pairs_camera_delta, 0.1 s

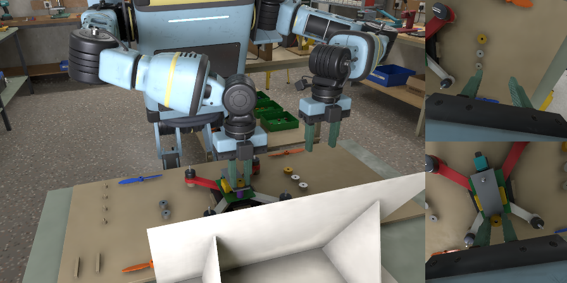R 63 89 790, 4 89 45, 97 -15 20, 22. L 270 6 856, 5 89 45, 96 -16 22, 54. Base. Camera 525, -4 -89 -45

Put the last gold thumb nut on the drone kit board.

R: position x=+1 y=+1 z=-1 rotation rx=-1.2 ry=-24.5 rz=-12.5 grip=-9 | L: position x=+0 y=+0 z=+0
